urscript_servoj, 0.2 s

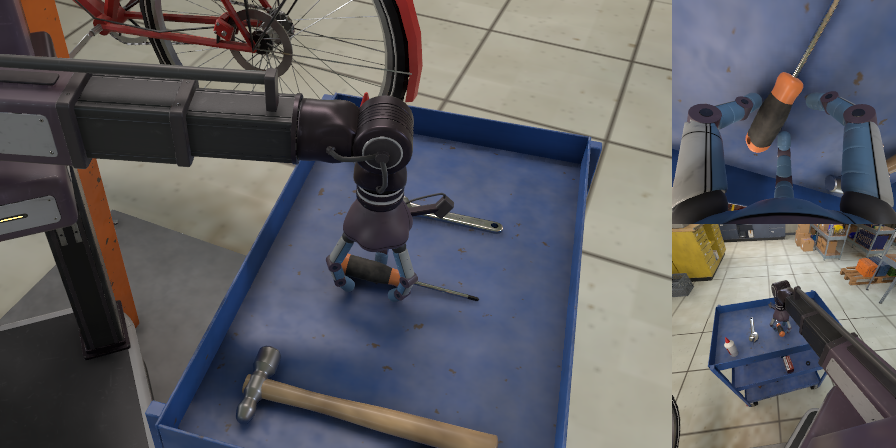R joints -65 105 105 -1 -89 101, 355 587 824, 0 0 -100, 80 -60 -1, 57, tips 0 -37 147, 32 18 146, -31 18 147. Torso joints 593. Camera 1003 281 1591, -68 26 -68, 35 94 1
servoj([-1.1282, 0.105, 0.105, -0.0179, -1.5582, 1.7675])
rq_move(152)
set_thumb([0.000, -0.037, 0.147])
set_index([0.032, 0.018, 0.146])
set_middle([-0.031, 0.018, 0.147])
set_torso([0.593])

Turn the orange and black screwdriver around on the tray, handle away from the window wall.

rq_move(150)
set_middle([-0.032, 0.019, 0.147])
